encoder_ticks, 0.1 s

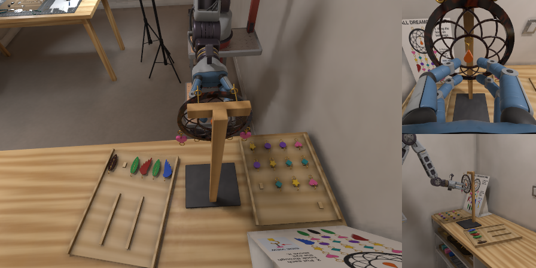R joints 10 22 136 -13 -53 95, 832 -65 1171, 96 1 -26, 0 -100 0, 28, tips 19 -22 147, 18 22 147, -18 22 147, -18 -22 147. Torso joints 513. Base. Camera 1146 -105 1551, -56 1 -83, 6 100 -2
2166,2297,3599,1902,1441,3131,28,19,-22,147,18,22,147,-18,22,147,-18,-22,147,513,0,0,2048

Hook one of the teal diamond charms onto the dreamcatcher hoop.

2171,2284,3619,1896,1432,3131,28,19,-22,147,18,22,147,-18,22,147,-18,-21,147,513,0,0,2048
